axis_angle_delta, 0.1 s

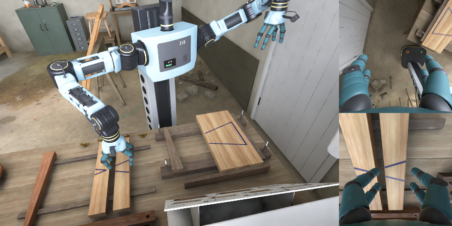R 370 -451 82, 0 0 -100, 39 92 0, 65, tips 19 -41 131, 19 40 131, -19 40 131, -19 -41 131. L 389 337 372, 0 0 -100, 0 -100 0, 112, tips 19 66 131, 19 -66 131, -19 -66 131, -19 66 131. Base. Camera 880 -508 676, -68 40 -62, 54 84 -6

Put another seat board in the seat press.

right position: 0.0 0.0 -2.7; rotation: -0.41 -0.78 0.48 0.1; gripper: 6.5; thumb: 0.0 0.0 0.0; index: 0.0 0.0 0.0; middle: 0.0 0.0 0.0; ring: 0.0 0.0 0.0
left position: 0.0 0.0 0.0
base: 0.0 0.0 0.0
